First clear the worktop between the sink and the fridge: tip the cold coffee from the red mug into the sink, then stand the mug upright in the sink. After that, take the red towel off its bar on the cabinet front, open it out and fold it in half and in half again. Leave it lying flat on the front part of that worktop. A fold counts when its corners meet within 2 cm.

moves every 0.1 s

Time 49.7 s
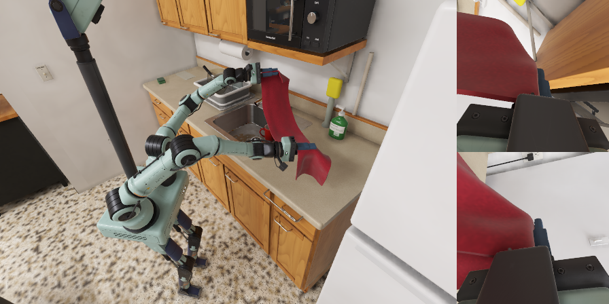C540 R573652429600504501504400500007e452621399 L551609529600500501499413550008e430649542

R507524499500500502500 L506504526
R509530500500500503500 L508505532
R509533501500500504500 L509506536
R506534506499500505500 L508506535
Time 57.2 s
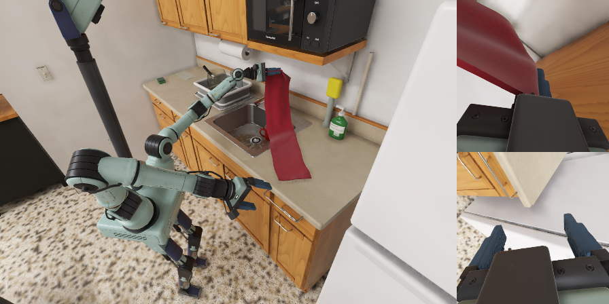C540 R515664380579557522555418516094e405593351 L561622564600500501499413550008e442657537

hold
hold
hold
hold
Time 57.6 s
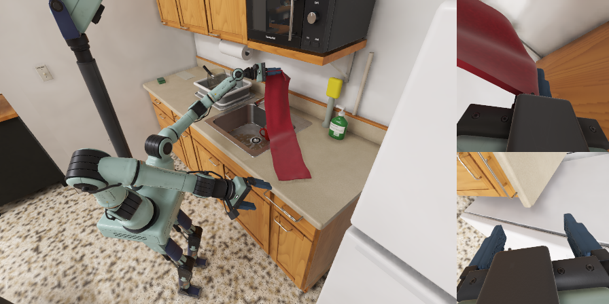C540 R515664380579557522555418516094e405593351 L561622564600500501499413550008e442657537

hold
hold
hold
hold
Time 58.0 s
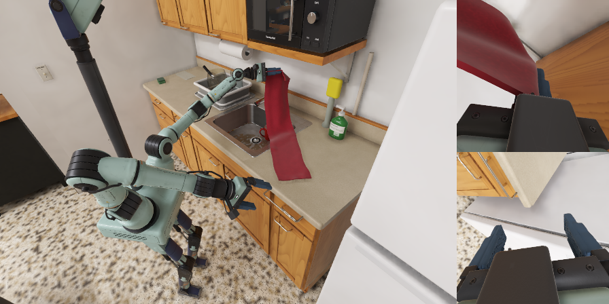C540 R515664380579557522555418516094e405593351 L561622564600500501499413550008e442657537

hold
hold
hold
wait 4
R504501506
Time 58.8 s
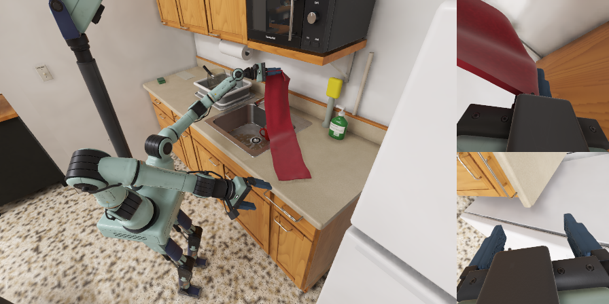C540 R515664380579557522555418516094e405593351 L561622564600500501499413550008e442657537

R510503514500501500500
R519507528500502499500e527506507
R527511540501503498500e538510509
R534515550501503498500e549516513
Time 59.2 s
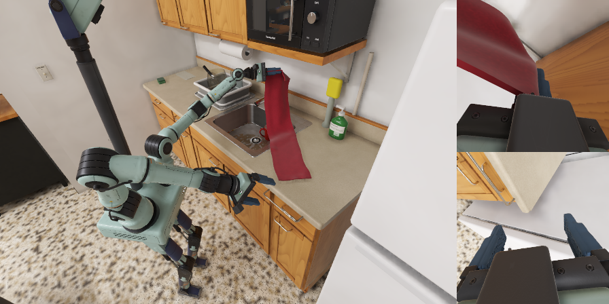C540 R520666387580556521554417515094e412594353 L561622564600500501499413550008e442657537

R539516558501503498500e555519521
R541516562500503498500
R541516564500504497500
R542517564500504497500
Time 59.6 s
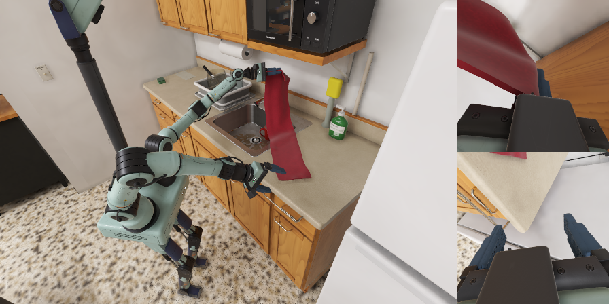C540 R534671406582554519553416512094e431601361 L561622564600500501499413550008e442657537

R542517564501504497500e549530547
R542517564501503497500
R541516563501503497500
R539517559501503497500
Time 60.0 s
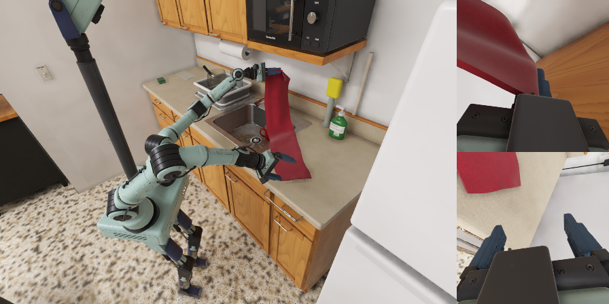C540 R548677427584552516551415510094e447612376 L561622564600500501499413550008e442657537

R537518553501503498500
R532520543500502498500
R528521534
R523521524500501499500
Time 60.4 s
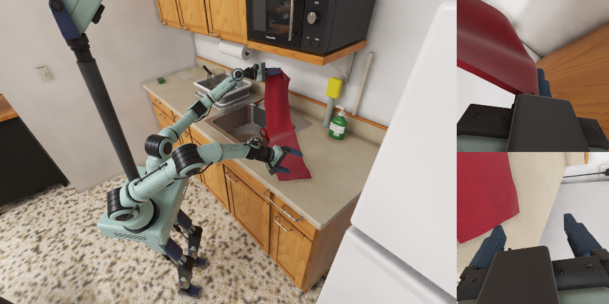C540 R560684443585551513550414508094e456625391 L561622564600500501499413550008e442657537

R519520518
R514516512
R510512508
hold
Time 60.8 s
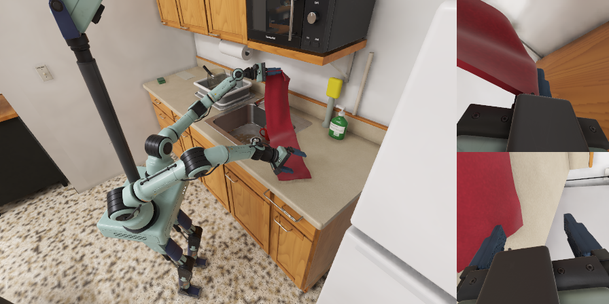C540 R565690447585550513550414508094e459633397 L561622564600500501499413550008e442657537

hold
hold
hold
R500501500
R500503500
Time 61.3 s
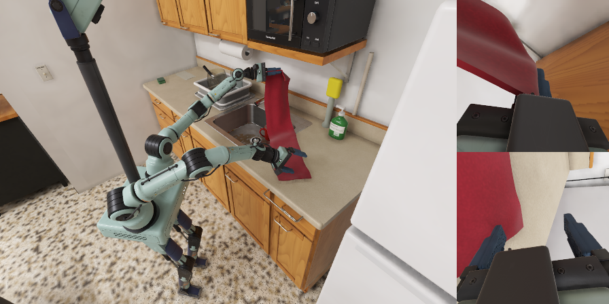C540 R566690448586550513550413508094e460634397 L561622564600500501499413550008e442657537

R500505500
R500507500
R500507500
R500507500
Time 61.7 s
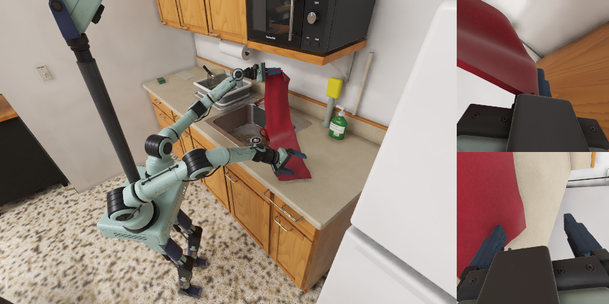C540 R566693448586550513550413508094e460635398 L561622564600500501499413550008e442657537

R500507500
R500507500
R500506500
hold
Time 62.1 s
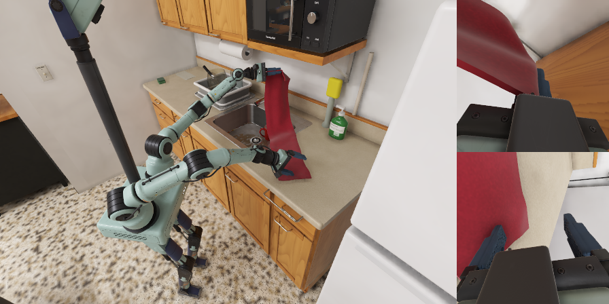C540 R566694448586550513549413508093e460636398 L561622564600500501499413550008e442657537

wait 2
R501502499
R502502498
R504502496
R506502493
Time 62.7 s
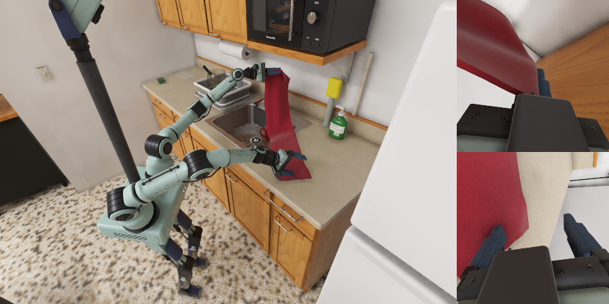C540 R566694447586550513549413508093e461636398 L561622564600500501499413550008e442657537

R508502489
R510502486
R511502485
R511502485
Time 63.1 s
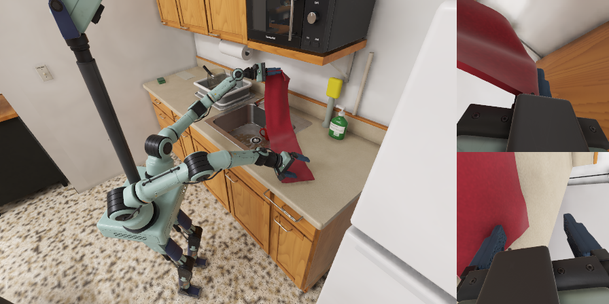C540 R569695443585550513550413508093e461637396 L561622564600500501499413550008e442657537

R509502488
R507502491
R504500494
R502497496
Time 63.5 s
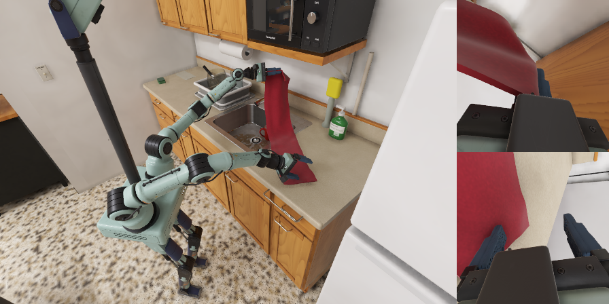C540 R571694441585550514550413508093e462638395 L561622564600500501499413550008e442657537

R498489497
R494481497
R488472495
R482467490
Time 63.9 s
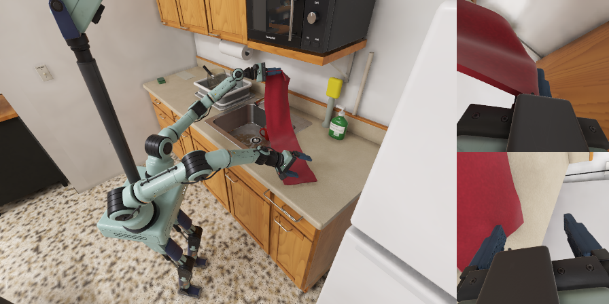C540 R568688440586550513550413508094e460634393 L561622564600500501499413550008e442657537

R474469477500499501500
R466473464500498501500
R459478451500497502500
R454480445500496502500
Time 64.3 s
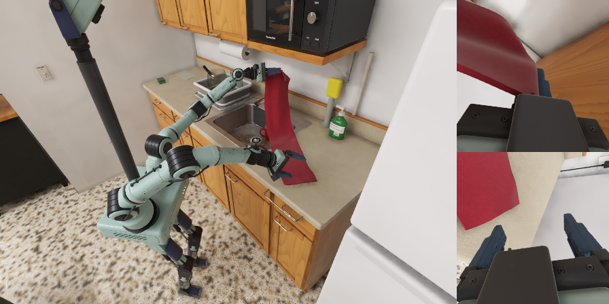C540 R557679428585551515550414509094e453619383 L561622564600500501499413550008e442657537

R452481442499496503500
R451482441499496503500
R451483440499497503500
R451483440499497503500
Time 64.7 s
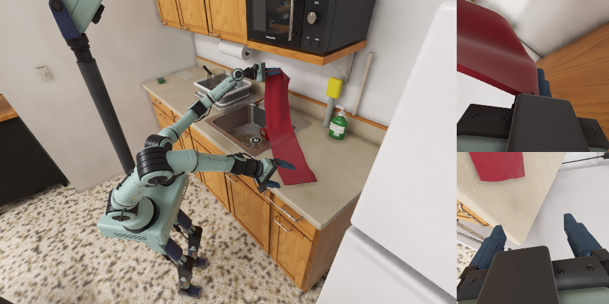C540 R540673409583553518552415512094e439606366 L561622564600500501499413550008e442657537

R450483440499497503500
R451483440500496503500
R452483442500496503500
R456485446500497503500
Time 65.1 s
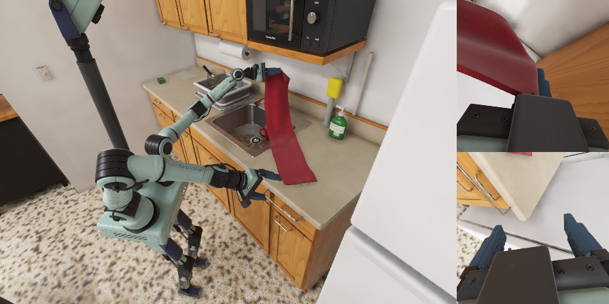C540 R524667390580556521554417514094e419597354 L561622564600500501499413550008e442657537

R464488457499497502500
R473492468499498502500
R485496481
R493498491
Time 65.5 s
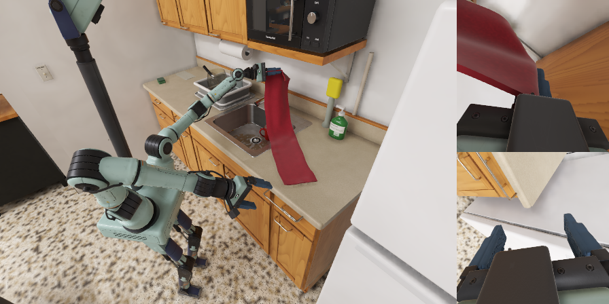C540 R515664381579557522555418516094e406593351 L561622564600500501499413550008e442657537

hold
hold
hold
L499499493
L499497485500499500500
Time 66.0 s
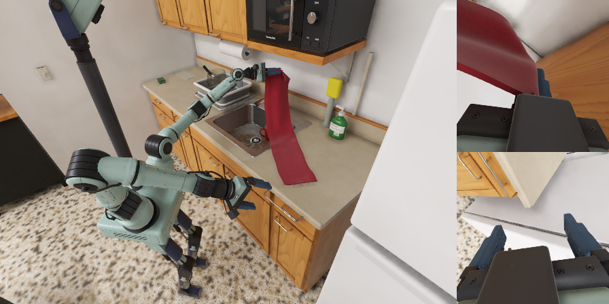C540 R515664380579557522555418516094e405593351 L561622563600500501499413550008e441657537

L498495471500498500500
L497493458
L496492445500498500500e480488508
L495492438500498500500e486491505
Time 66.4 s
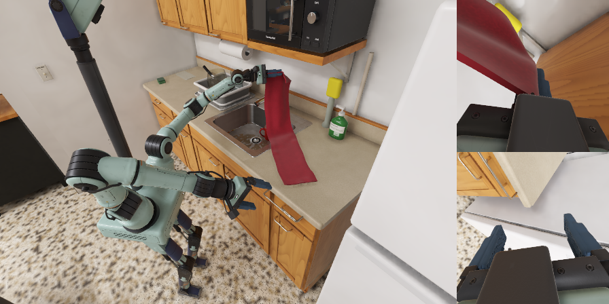C540 R515664380579557522555418516094e405593351 L560619549600500504498413549008e436654540

L496495434500498500500e495498502
L497500435500498500500e504505499
L500509437502499500500e511512497
L503518438503500501500e515517495
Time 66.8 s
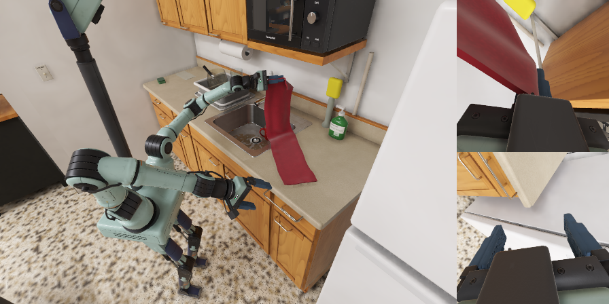C540 R515664380579557522555418516094e405593351 L558620528600500505498412548008e435655541

L505526440505500501500e518521493
L506532441506501501500e520523492
L507536442506501502500e521523490
L507537442507502502500e522522488
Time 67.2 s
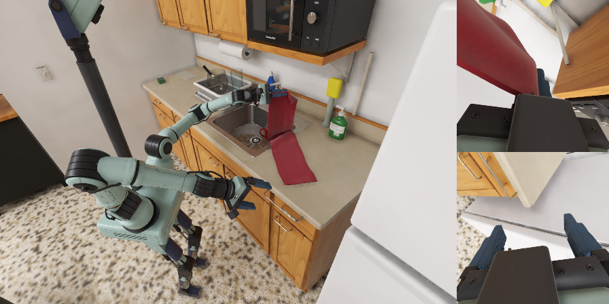C540 R515664380579557522555418516094e405593351 L560631508600502505499409542008e441662538

L508538442507502502500
L508538443507502502500
L508538445507502502500
L510539446508502503500
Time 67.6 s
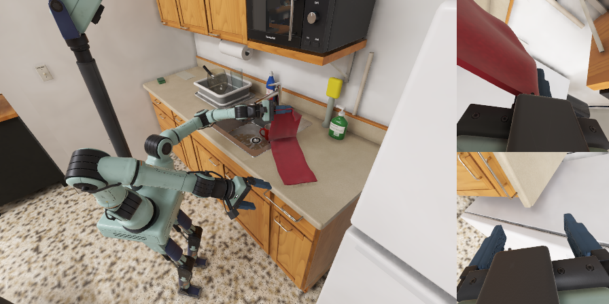C540 R514664380579557522555418516094e405593351 L562643490600503503502406535008e449669533

L512540449509502504500e526516478
L513540450509502504500
L513541452510502504500
L514542453510502504500
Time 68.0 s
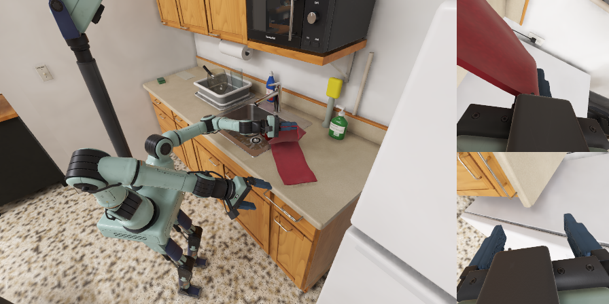C540 R515664380579557522555418516094e405593351 L566657473600507501507403525008e457674525

L514542453510502505500
L514540453509502505500
L513538456509502504500e521512471
L511535460508502504500
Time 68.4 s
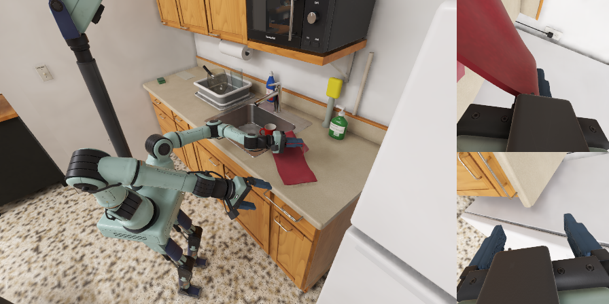C540 R515664380579557522555418516094e405593351 L570670458599512500512402514008e464677516

L509527469506502503500
L506519478505501502500
L503510488
hold
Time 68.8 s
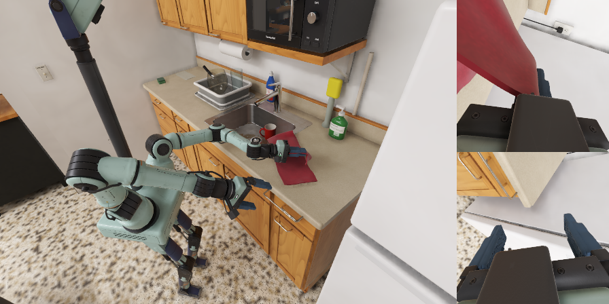C540 R515664380579557522555418516094e405593351 L572676451599514500514401509008e468679509

L500502498
hold
hold
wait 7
L502502497
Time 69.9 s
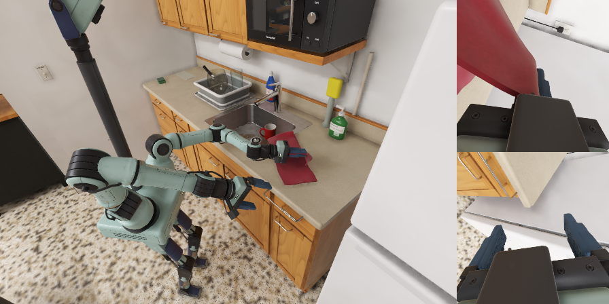C540 R515664380579557522555418516094e405593351 L572677450599514500514401509008e468680509

L504506494501500501500
L507512488502501502500
L510517483503501503500
L512522478504501504500
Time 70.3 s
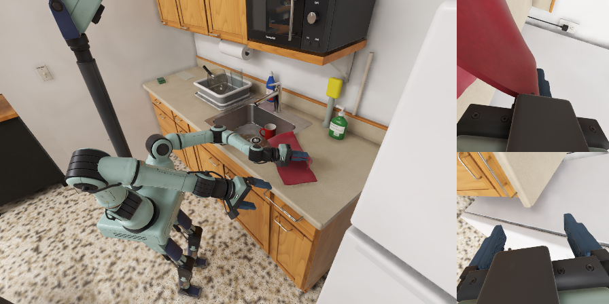C540 R515664380579557522555418516094e405593351 L574681446599516499516401506008e470680506

L513525474505501504500
L511526475505501505500e511507474
L507526476504501506500e509507477
L499523480503500507500
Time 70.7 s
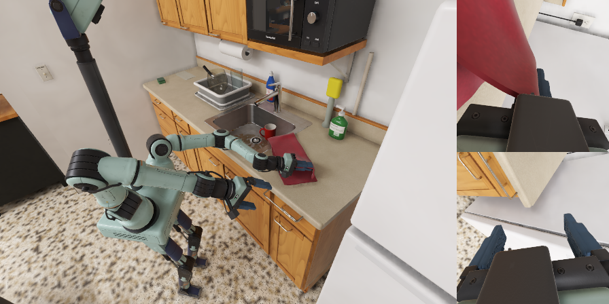C540 R515664380579557522555418516094e405593351 L577689438598521499521402501008e473682498

L493520484502500508500
L486518488501500508500
L482517491500500509500
L480515493500499509500
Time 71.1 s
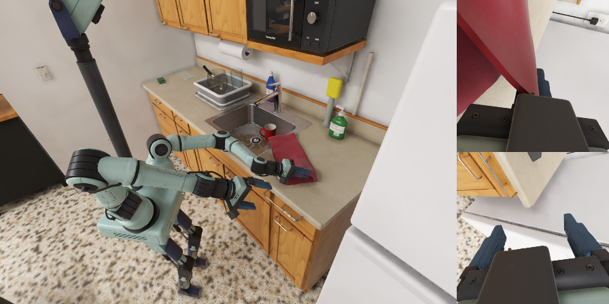C540 R515664380579557522555418516094e405593351 L573695434595530500530405500007e474682495

L479513495500499509500
L480512496500499508500
L482510497500499507500
L486508498500499505500
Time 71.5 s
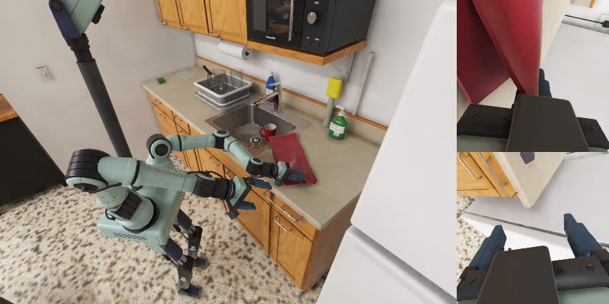C540 R515664380579557522555418516094e405593351 L566699433592538501538408500007e474682496

L490506498500499504500
hold
hold
hold
hold
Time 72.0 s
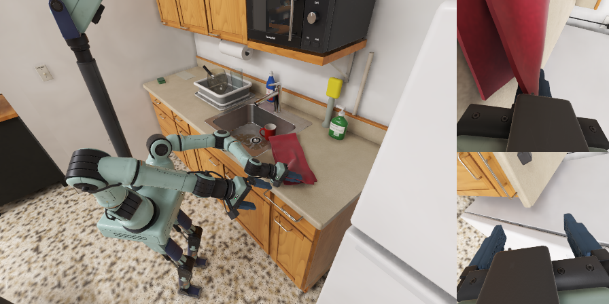C540 R515664380579557522555418516094e405593351 L564700432591541501541409500007e474682496

L500495502500500498500
L501490506500500496500e497502506
L502480512500500492500
L503471518499500489500
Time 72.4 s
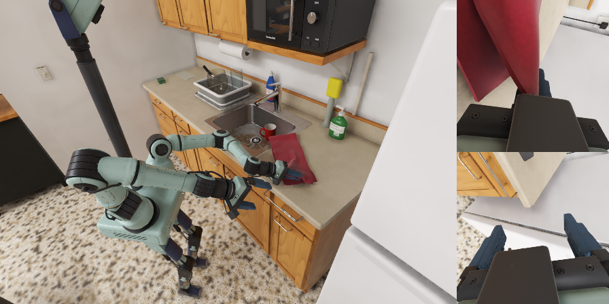C540 R515664380579557522555418516094e405593351 L565696435593536501536407501007e473683498

L503462526498500487500
L502455534497499486500e487493528
L500451543494498487500e483493533
L497448549492498488500e479493536
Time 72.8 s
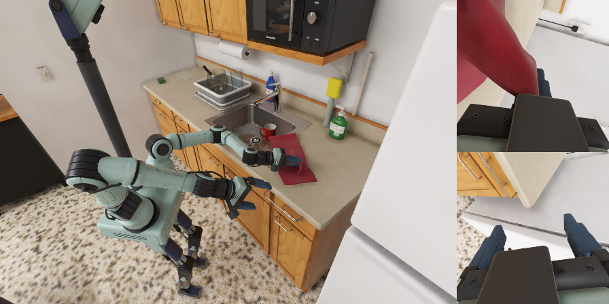C540 R515664380579557522555418516094e405593351 L565682446598522501522403506007e469680507

L496446554490498489500e476490538
L494446556490498490500e474488538
L494445558490498491500e473486536
L493444559490498493500e473484533
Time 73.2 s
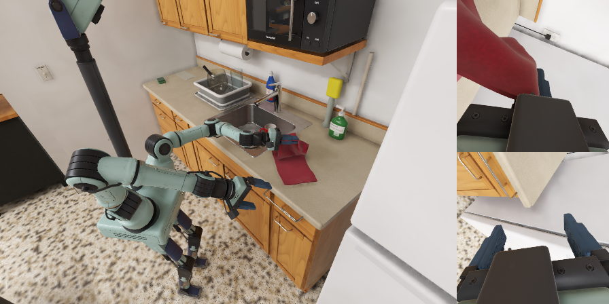C540 R515664380579557522555418516094e405593351 L564664465599511501511402518007e462676519

L493444560490498494500e472482531
L492444561490498495500e472481529
L491444562490498495500
L492445562489498495500
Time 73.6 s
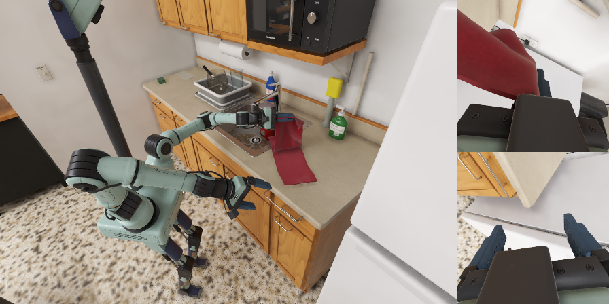C540 R515664380579557522555418516094e405593351 L562645485600506502505404529007e453670529

L493449562490498495500
L493452563490498496500e475481517
L492454564490498496500e477481514
L493456564490498496500e479480512
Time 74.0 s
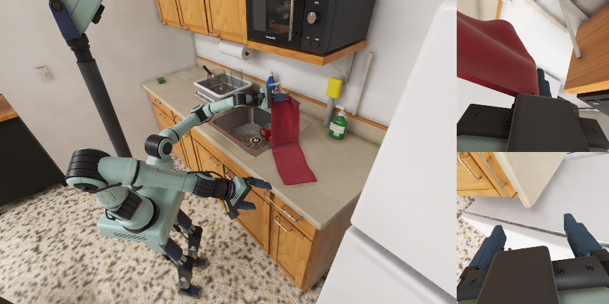C540 R515664380579557522555418516094e405593351 L560629506600502504501408540007e445663536

L494459560490498497500e482480509
L495463554492498497500
L496472542493498498500
L497481530
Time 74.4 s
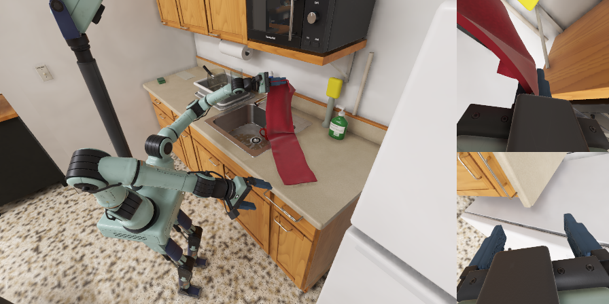C540 R515664380579557522555418516094e405593351 L560619522600500506498412548007e439656539

L498493512
L501505496500500500500
L504518478503500500500
L506529465504501501500
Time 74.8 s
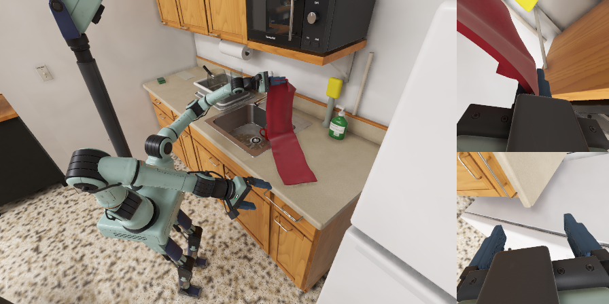C540 R515664380579557522555418516094e405593351 L560619521600500506497412548007e439656539

L508538455506501502500e515525494
L508542449507502502500e517528492
L509546445507502502500e520529489
L509546444507502502500e521528487
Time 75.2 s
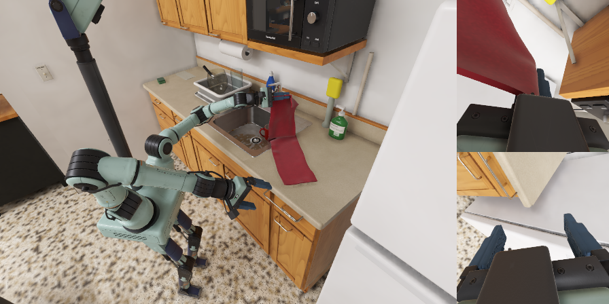C540 R515664380579557522555418516094e405593351 L562634505600502504500409541007e444664536

L510546444508502503500e522526484
L510545446508502503500
L512546447509502504500
L512544448509502504500
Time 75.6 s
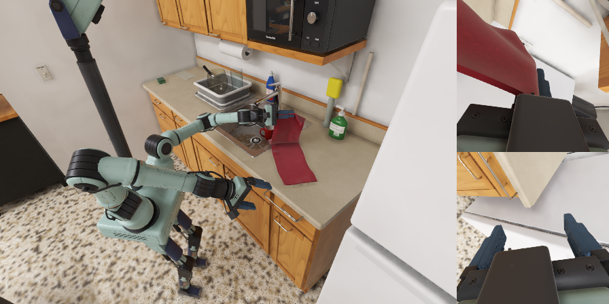C540 R515664380579557522555418516094e405593351 L565649487600504503503405532007e451673530

L513543449510502504500
L514544450510502505500e524515475
L515544450510502505500e524516473
L515544450510503505500e524515470
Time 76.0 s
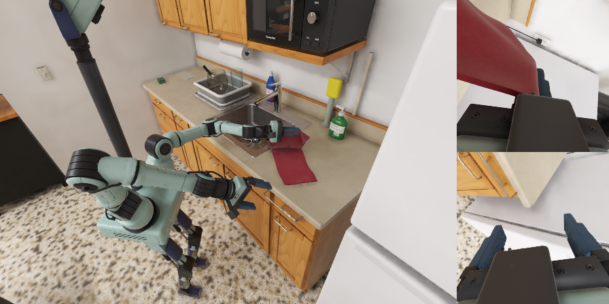C540 R515664380579557522555418516094e405593351 L568661472600509501508403523007e459677522

L515543451510503504500
L515543453510502505500
L514539457509502504500
L515536461508502505500
